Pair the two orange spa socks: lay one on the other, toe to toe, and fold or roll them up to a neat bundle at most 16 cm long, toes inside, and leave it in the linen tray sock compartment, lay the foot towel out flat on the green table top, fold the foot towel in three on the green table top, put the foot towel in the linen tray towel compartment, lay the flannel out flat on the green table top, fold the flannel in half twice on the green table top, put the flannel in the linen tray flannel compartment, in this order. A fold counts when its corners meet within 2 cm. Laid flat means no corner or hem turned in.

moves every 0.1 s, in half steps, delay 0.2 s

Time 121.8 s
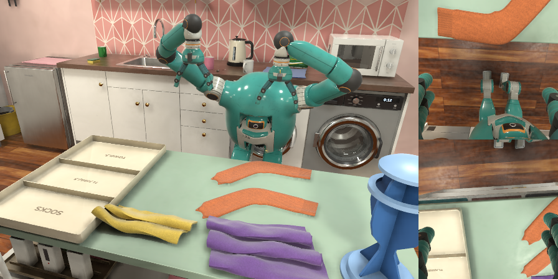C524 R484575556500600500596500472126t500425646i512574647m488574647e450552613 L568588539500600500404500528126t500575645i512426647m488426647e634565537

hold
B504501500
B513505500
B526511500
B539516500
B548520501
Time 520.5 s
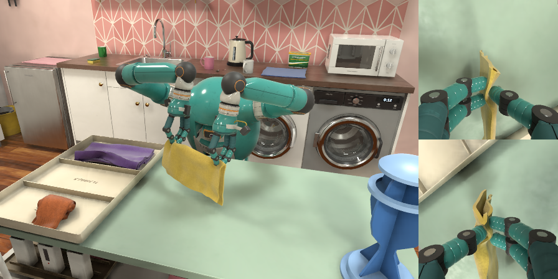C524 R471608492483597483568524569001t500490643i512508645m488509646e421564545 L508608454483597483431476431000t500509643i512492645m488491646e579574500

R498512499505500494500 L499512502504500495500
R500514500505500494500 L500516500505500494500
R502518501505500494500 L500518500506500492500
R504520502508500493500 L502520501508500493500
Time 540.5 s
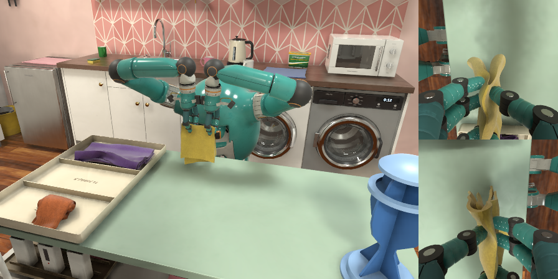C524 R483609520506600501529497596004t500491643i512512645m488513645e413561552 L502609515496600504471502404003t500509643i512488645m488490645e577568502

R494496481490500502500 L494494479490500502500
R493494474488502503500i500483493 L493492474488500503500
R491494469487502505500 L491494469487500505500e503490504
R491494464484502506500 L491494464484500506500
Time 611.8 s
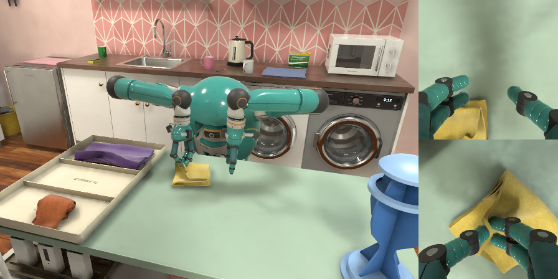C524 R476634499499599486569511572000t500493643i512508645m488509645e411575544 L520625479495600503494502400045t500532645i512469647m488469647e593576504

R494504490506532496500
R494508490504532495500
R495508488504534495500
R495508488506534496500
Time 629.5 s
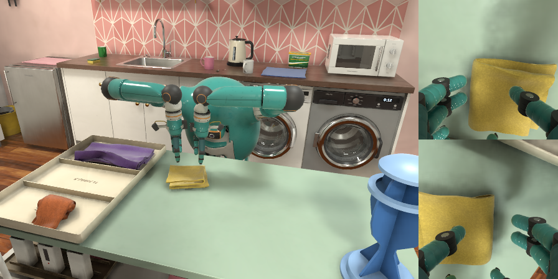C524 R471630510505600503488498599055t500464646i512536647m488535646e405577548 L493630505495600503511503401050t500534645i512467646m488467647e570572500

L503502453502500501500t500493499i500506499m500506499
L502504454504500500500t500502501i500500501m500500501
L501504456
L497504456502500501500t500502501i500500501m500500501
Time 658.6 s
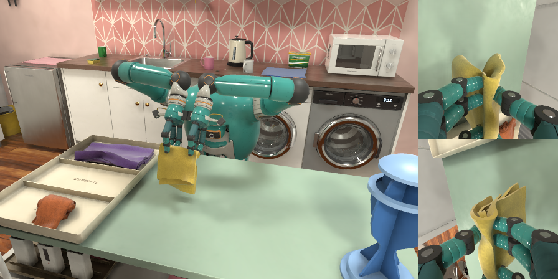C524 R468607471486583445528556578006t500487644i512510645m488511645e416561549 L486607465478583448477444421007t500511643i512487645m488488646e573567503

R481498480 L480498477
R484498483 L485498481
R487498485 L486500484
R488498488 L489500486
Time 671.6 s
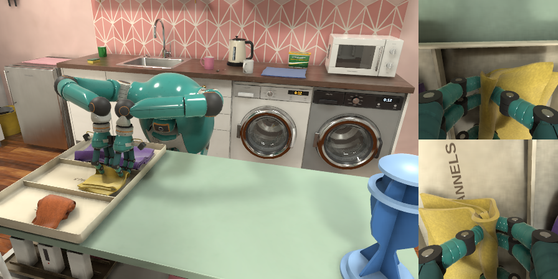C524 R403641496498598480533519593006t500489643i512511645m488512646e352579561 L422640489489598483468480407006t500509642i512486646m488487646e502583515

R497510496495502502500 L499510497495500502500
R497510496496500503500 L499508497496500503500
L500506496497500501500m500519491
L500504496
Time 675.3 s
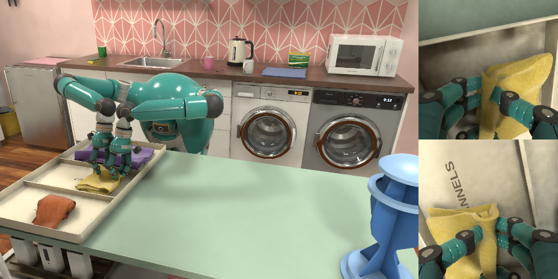C524 R401641496489595471548530582006t500488643i512511645m488512646e352577562 L418641486480595475454469417005t500509642i512486646m488487646e502584515

R497500501 Lt500481490
hold
hold
R500498500497500501500 L500496500497500501500
R500494500496502503500 L502494501495500502500
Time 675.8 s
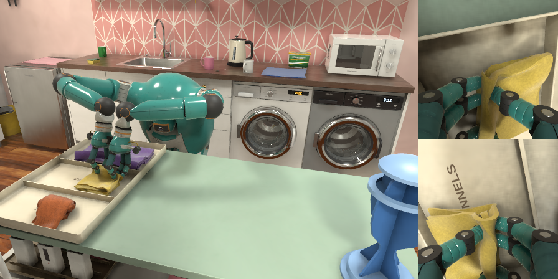C524 R400641496489595470548531582006t500488643i512510645m488512646e350577562 L417641486480595475454469417005t500509642i512486646m488487646e502584515

R499490502494502504500 L501490503494500504500
R499488502491500505500 L499488502493500505500
R496488503491500505500 L497486501493500505500
R498488504491502505500 L499486502491500505500
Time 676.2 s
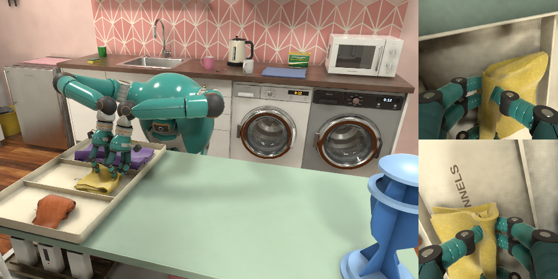C524 R400640496487594467548535581006t500488643i512510645m488512646e350576563 L417639486478593472455465418005t500509643i512486646m488487646e503583515

R499488502491502505500 L500486500491500505500
R499490502494500504500 L500488500493500505500
R497490501494500504500 L500492500494498504500
R499494502 L500494500495498502500
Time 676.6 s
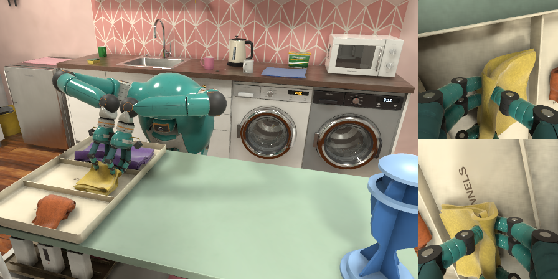C524 R399637496484591461547542578006t500488644i512510645m488512645e350574564 L417636486475591466456458420005t500510643i512487646m488487646e505582515

R499496502497502501500 L500496500497500501500
hold
hold
hold
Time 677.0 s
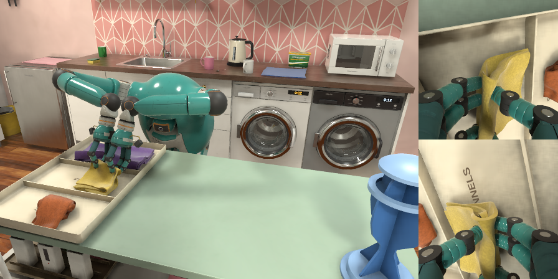C524 R399636497482589459546544577006t500488644i512510645m488512645e350573564 L416635487474589464457455421005t500510643i512487646m488487646e506581515

R500502500503500499500 L502502501
R500506500 L500504500504500497500
R500508500506500496500 L501508498506500496500
R500510500509500495500 L500512500509502495500
R500512500510500494500 L502512501510502494500
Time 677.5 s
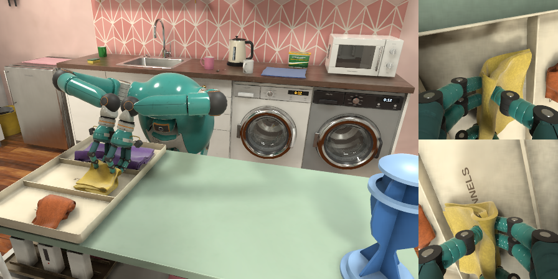C524 R399636497483590460546543578006t500488644i512510645m488512645e350574564 L416636487475590465457457420005t500510643i512487646m488487646e506582515

R500512500510500494500 L500512500510500494500
R499512502510500494500 L500512500510500494500
R499512502510498494500 L499512502509500495500
R499512502510500494500e501504498 L499512502509500495500
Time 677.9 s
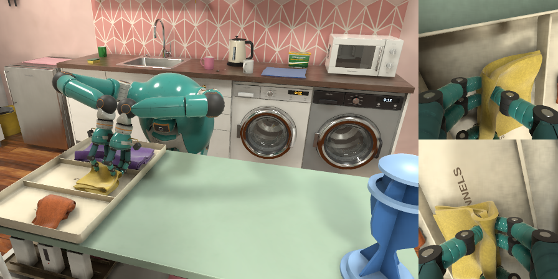C524 R399639497487594467548535581006t500488644i512510645m488512646e350576563 L417638487479594472455465418005t500509643i512487646m488487646e503583515

R499512502510500494500 L502514501510502494500
R499510502506500496500 L503510499509502495500e491500500
R497506501505500498500 L501508498505500498500
hold
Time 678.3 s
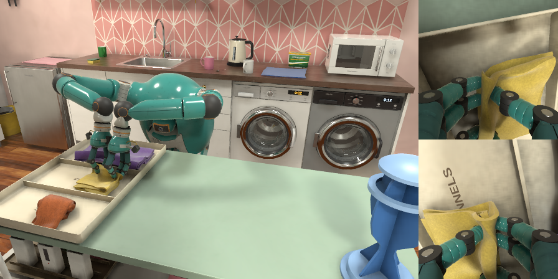C524 R400641497491596474549527583006t500488643i512510645m488512646e350577563 L417641487482596479453473416005t500509642i512486646m488487646e501585515

R500504500 L503504499
hold
hold
R496504498 L500502496501500498500
R495504496
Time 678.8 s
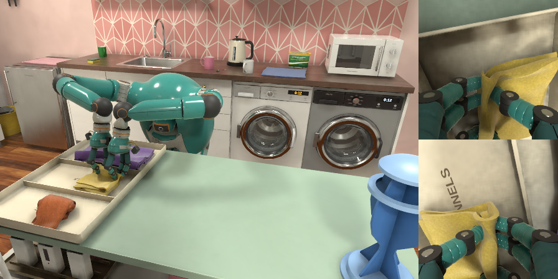C524 R400642497492597476549525584006t500488643i512511645m488512646e350577563 L417641488482596481453474416005t500509642i512486646m488487646e500584515

R496502494 L498502495
R496502494501500498500t500520490i500485493m500483492 L499502493t500483491i500518492m500517492
R497502496504500495500t500517492i500487495m500485494 L503500499t500486494i500515494m500515494
R500500500509500495500t500516493i500488495m500486494 L505500503503500499500t500488494i500514494m500514494
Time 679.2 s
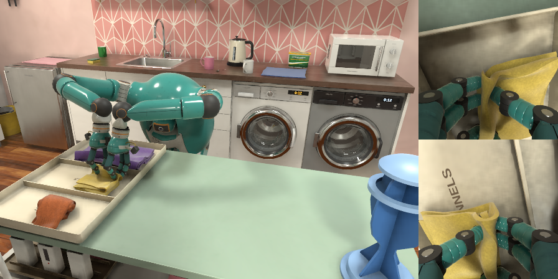C524 R399642497492597476548525584006t500489643i512511645m488512646e350578562 L416641487483597481453475416005t500509642i512486646m488487646e499584515

R502500501515500492500t500511496i500492497m500490496 L505498503510500494500t500492497i500511496m500510496
R502500501519500489500t500501500i500501500m500499499 L504500502519500489500t500502501i500502499m500501499
R501500503520500487500t500493502i500507501m500506500 L503498504522502486500t500510503i500496500m500495500
R502498505521498488500t500492502 L503498504522502486500i500496500
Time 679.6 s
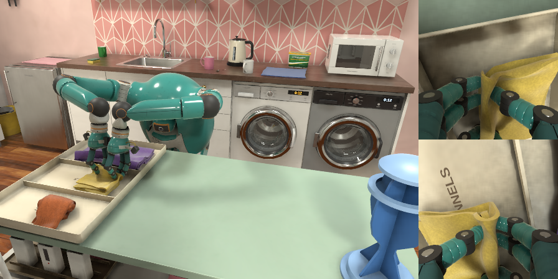C524 R399641497496598482549518585007t500488644i512511646m488513646e351579562 L417641488485598484452479415006t500510643i512486647m488487647e498584515

R502496505522498486500t500488501i500510500m500508500 L503496504522502486500t500512502i500491500m500491500
R503494504525498485500t500491501i500505500m500505500 L501496503525502485500i500495500m500495500
R502494501525500485500t500488500i500507500m500507500 L501494503526500484500t500512500i500493500m500493500
R502494501522500486500t500490500m500504500 L499492502523500485500t500510500
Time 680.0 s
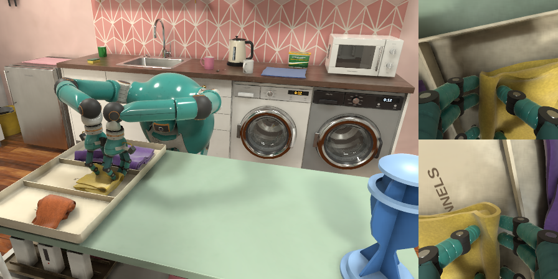C524 R400641498505600498549499587022t500480645i512519647m488520647e352582560 L418641489494600501450498413022t500520646i512481647m488481647e491586515

R502496501513498491500t500492500 L499494502513502491500t500508499
hold
L502500501500500500500t500501500
Rt500499501 L500500500t500499500
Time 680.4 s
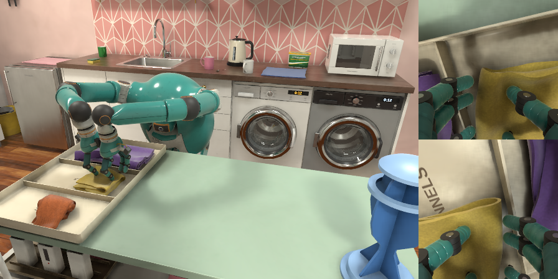C524 R400640499514598513547481586039t500469645i512526647m488526647e356585557 L418639490504598517450517415040t500532646i512474647m488474647e480587517

Rt500500501 Lt500498500
Rt500501501 Lt500496500
Rt500502500 Lt500495500
R499502497t500502500
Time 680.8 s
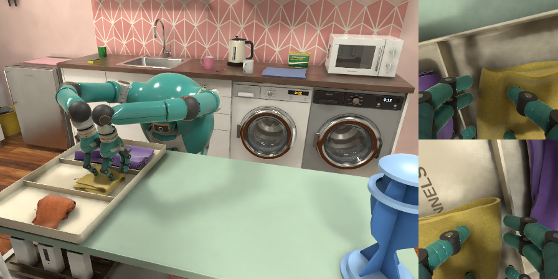C524 R400640499514598514547481586040t500469646i512526647m488526647e356585557 L418639490504598517450517415040t500532645i512474647m488474647e480587517

Rt500502500
R500502500502500501500t500502500
Rt500502500
hold
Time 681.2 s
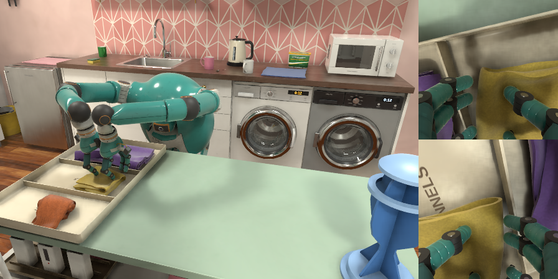C524 R400640499514598513547481586038t500471646i512526647m488526647e356585557 L418639490504598517450517415036t500527645i512474647m488474647e480587517

R500498500 L500498500
R500494500t500502500 L500494500
R502488501t500502499 L497488501
R499482502 L497482501
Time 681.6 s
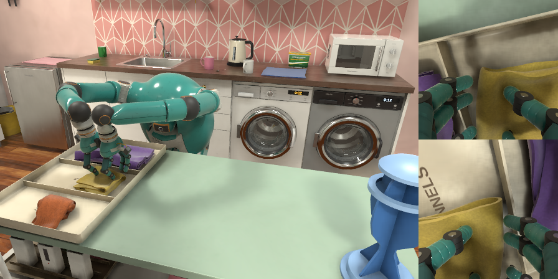C524 R400639499514598514547481586036t500472646i512526647m488526647e357585556 L418639490504598517450517415036t500527645i512474647m488474647e480587517

R499476502497500501500t500499500i500501500m500502500 L500476500497500501500t500501500i500499500m500499500
R498472499492500503500t500498500 L501472498494498504500
R499468497491498505500t500495500i500504500m500504500 L499468497491496505500t500504500i500496500m500496500
R499468497490496506500t500496500 L497468496491496505500
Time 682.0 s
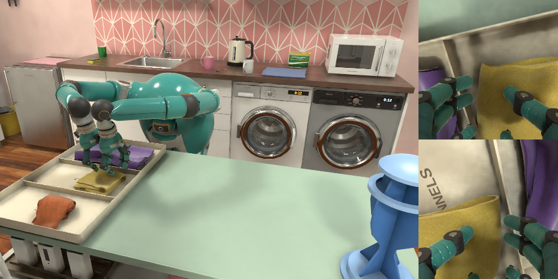C524 R400635499513598513547483586036t500473645i512527647m488527647e357583557 L418635490503599516450515415037t500527645i512474647m488474647e480585517

R498468495490496506500t500493500i500506500m500506500 L495470496491496505500t500506500i500494500m500494500
R494470495488498505500 L495470496490496506500t500505500m500495500
R494468495488498505500t500493500i500507500m500507500 L495470496490496506500t500507500i500493500m500493500
R494468495490498506500t500495500 L497470496491496505500
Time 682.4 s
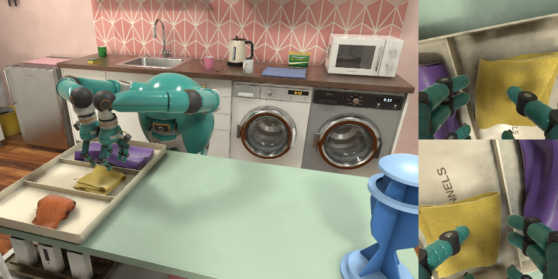C524 R400628498509599505546491588047t500467645i512531647m488532647e357579558 L417628489499600509452507412047t500532645i512469647m488469647e482581518

R496470494490496506500t500493500i500507500m500507500 L497470496491496505500t500507500i500493500m500493500
R495470491489496504500t500494500i500506500m500506500 L495470496490496506500t500506500i500494500m500494500
R495472493491498505500t500493500i500507500m500507500 L495474496491496505500t500507500i500493500m500493500
R494476495491498505500t500494500i500506500m500506500 L495476496491496505500t500506500i500494500m500494500
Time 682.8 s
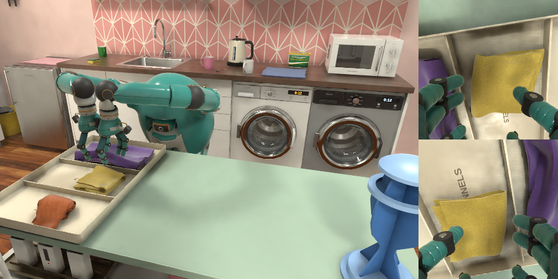C524 R398622496505600497544500590061t500460645i512538647m488539647e356575560 L416621488495600501455499411061t500540645i512462647m488462647e485577518

R495482496494498504500t500494500i500507500m500507500 L495482496494496504500t500506500i500493500m500493500
R497488496496500503500 L497486496496498503500
R499492497496500503500 L499492497497500501500
hold
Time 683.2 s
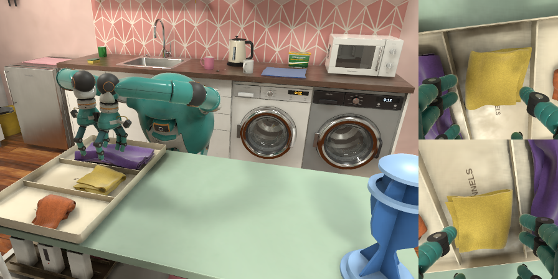C524 R397617495502600492543507590077t500453645i512546647m488546647e356572562 L415617487492600496458493410076t500547645i512454647m488454647e486574519

Rt500499500
Lt500501500
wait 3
R499500502
hold
hold
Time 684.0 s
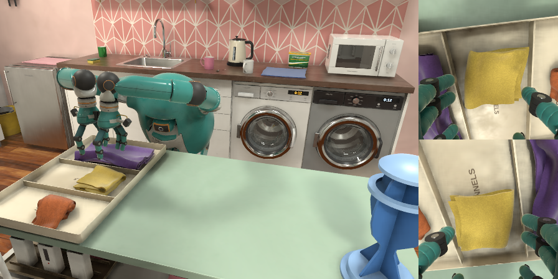C524 R397616495501600490543508590080t500451645i512548647m488548647e356571562 L415616486492600495457492410080t500549645i512452647m488452647e486574519

hold
R499502497t500501500i500499500m500499500 L508498502
R498502495i500501500m500500499 L519496503500498500500
R498504490501506498500t500505500i500497500m500497500 L533494501500496500500
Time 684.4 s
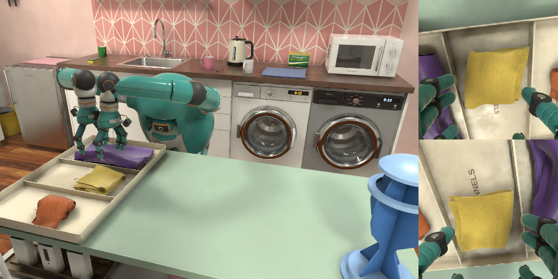C524 R397616495501600490543508590080t500451645i512548647m488548647e356571562 L415616486492600495457492410080t500549645i512452647m488452647e486574519

R496506485501514494500t500503500m500497500 L543492499499496502500
R495508482500522491500t500504500i500497500m500496500 L553490501499496502500
R494510481500526491500t500512499i500491499m500490499 L558488504500496500500
R494512479500528491500t500502500i500496500m500496500 L564486507500494500500e563486504
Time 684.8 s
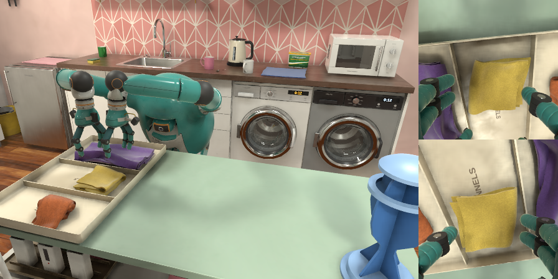C524 R396617492503600491549506587074t500454645i512546647m488545647e357572561 L423614487491599494460491409080t500549645i512452647m488452647e493573518

R493514479499532488500t500505500i500495500m500495500 L565486507498494499500
R493514479499534488500t500499500m500499500 L565486507498494499500
R491514478499534488500t500503500i500496500m500496500 L565488507500496500500
R494518477501532489500t500503500e502508496 L563488508500496500500
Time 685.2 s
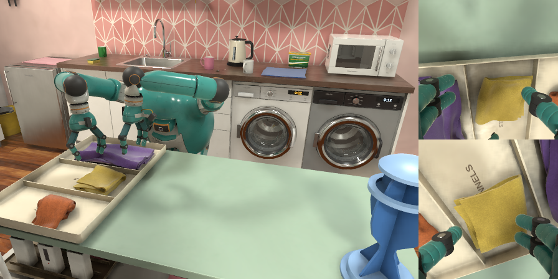C524 R395620488509599489568502574062t500461645i512540647m488539646e357574560 L437611488492599492463490408080t500549645i512452647m488452647e507571519

R496518476499532488500t500509499i500493499m500493500 L563486508500494500500
R498516477499532488500t500501500i500499500m500499500 L561486512500494500500
R499520475499534488500t500509499i500492499m500493499 L559486516500496500500
R502520477499534488500t500501501i500497500m500498500 L553488515500496500500
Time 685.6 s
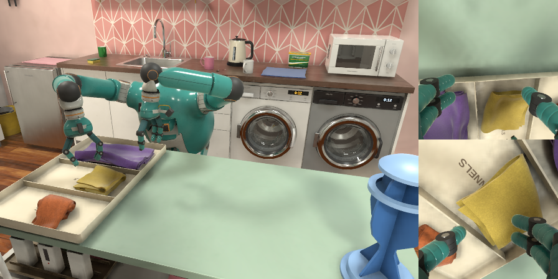C524 R394623483514598486584495555051t500466645i512535646m488534646e357576559 L451609490491599491467489406080t500549645i512452647m488452647e521570522

R502520479501534489500t500505500i500496500m500496500 L545490513500496500500
R503520481501532489500t500497501i500501501m500500501 L532492511
R502522483499532488500 L521494508500498500500
R500524487499532488500i500501500 L512498503
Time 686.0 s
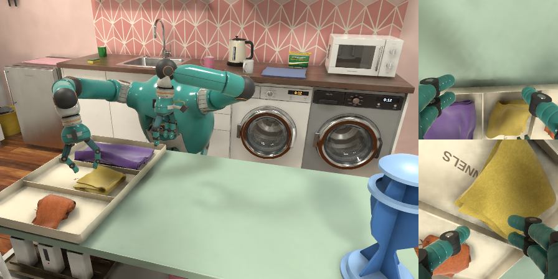C524 R394628478519597483594488532044t500470645i512531646m488531646e357579558 L461606493491599491470488405080t500549645i512452647m488452647e532570525

R498524490499532488500t500499500
R498524495500524491500 L500500500
R499522497500514496500
R500518496499506497500
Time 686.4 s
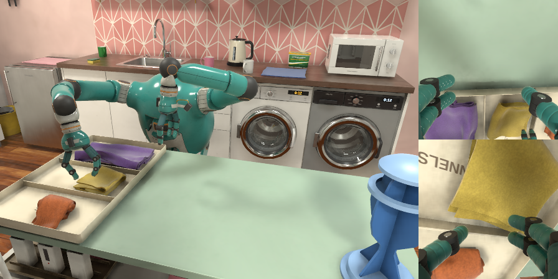C524 R395633475522595477597480509048t500467646i512532647m488531647e356582558 L463606494491599490471488405080t500549645i512452647m488452647e534570527

R502516496
R501512498
R501508498
R500504500
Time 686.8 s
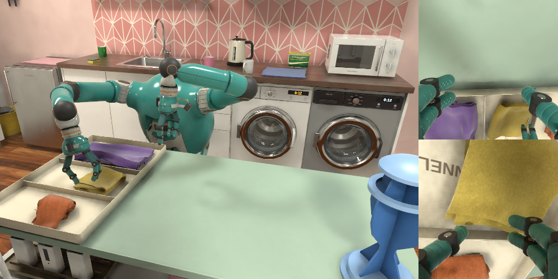C524 R395637474523594476597478505048t500467646i512532647m488531647e354584558 L463606494491599491471488405080t500549645i512452647m488452647e534570527

R500502500
hold
hold
R502508501500500504500
R505514504500502509500
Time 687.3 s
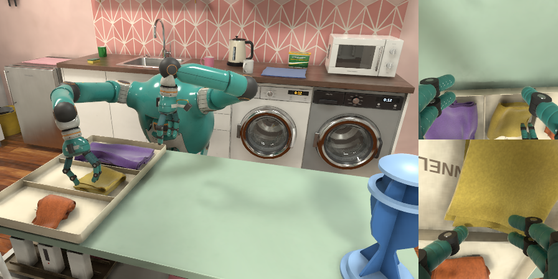C524 R395637474523594476597478505048t500467646i512532647m488531647e354585558 L463606494491599491471488405080t500549645i512452647m488452647e534570527

R505516504499502511500
R503514504500500509500
R502510501501500507500
R500508500502500505500
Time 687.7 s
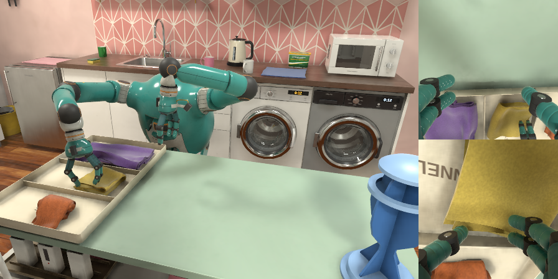C524 R395640475518595476598483504048t500467646i512532647m488531647e355585557 L463606494491599491471488405080t500549645i512452647m488452647e534570527

hold
hold
hold
R500506500
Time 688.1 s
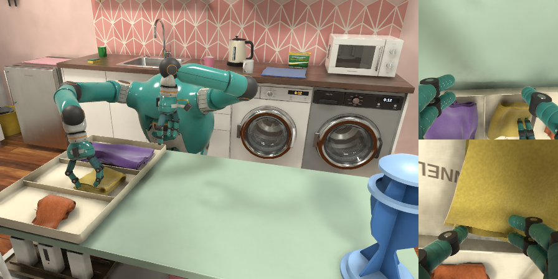C524 R395641475514596477599487504047t500467645i512532646m488531647e356585557 L463606494491599491471488405080t500549645i512452647m488452647e534570527

Rt500498500i500502500m500502500
R503506499500506500500t500497500
R506504496499512502500t500495500i500504500m500504500
R506504496499514502500t500494500i500505501
R506504496501512503500i500505501
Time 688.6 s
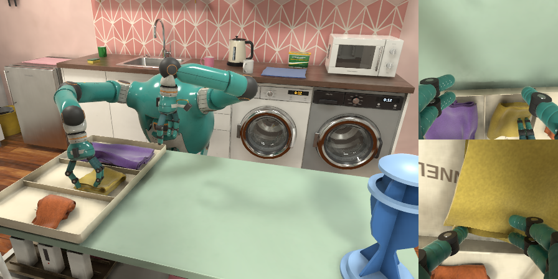C524 R395642475514596476599487503048t500467645i512532646m488532647e357585557 L463606494491599491471488405080t500549645i512452647m488452647e534570527

R504502497501508503500t500496500i500505501
R501502498500504500500i500506501
R501504498t500497501
Rt500498501
